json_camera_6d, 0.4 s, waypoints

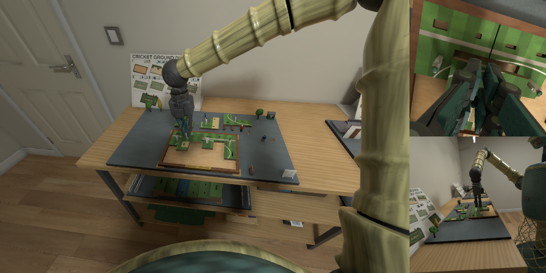R -74 -27 652, 8 75 66, 99 2 -15, 6. Base. Head -7 42. Camera 511, 0 -74 -67
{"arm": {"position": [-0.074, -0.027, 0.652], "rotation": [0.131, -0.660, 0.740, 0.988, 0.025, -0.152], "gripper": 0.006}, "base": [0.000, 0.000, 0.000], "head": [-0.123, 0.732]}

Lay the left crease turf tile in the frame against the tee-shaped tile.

{"arm": {"position": [-0.074, -0.016, 0.663], "rotation": [0.132, -0.662, 0.737, 0.988, 0.030, -0.150], "gripper": 0.000}, "base": [0.000, 0.000, 0.000], "head": [-0.121, 0.733]}
